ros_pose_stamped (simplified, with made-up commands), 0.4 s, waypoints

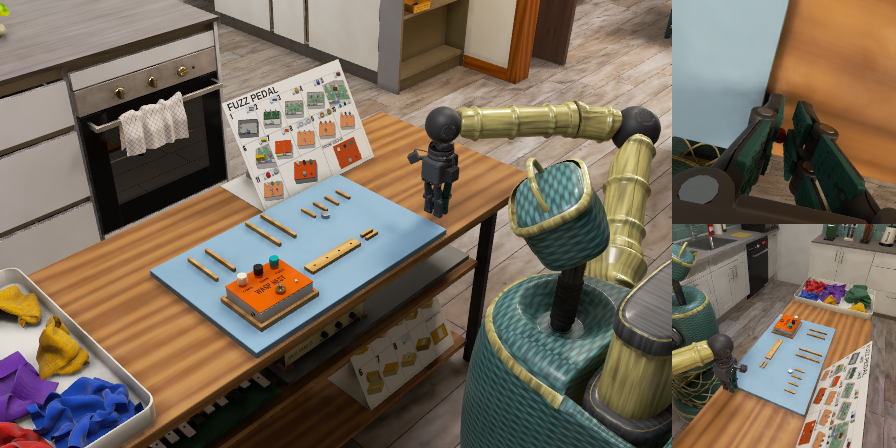R 570 -268 47, 0 0 -100, 3 -100 0, 12. Base. Camera -418 999 1080, 60 -56 -57, -68 -73 0
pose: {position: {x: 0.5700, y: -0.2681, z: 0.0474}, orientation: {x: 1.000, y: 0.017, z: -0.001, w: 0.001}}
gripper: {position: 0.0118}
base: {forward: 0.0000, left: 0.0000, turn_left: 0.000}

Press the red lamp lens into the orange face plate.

pose: {position: {x: 0.5771, y: -0.1205, z: 0.0649}, orientation: {x: 1.000, y: 0.017, z: -0.001, w: 0.000}}
gripper: {position: 0.0000}
base: {forward: 0.0000, left: 0.0000, turn_left: -0.001}
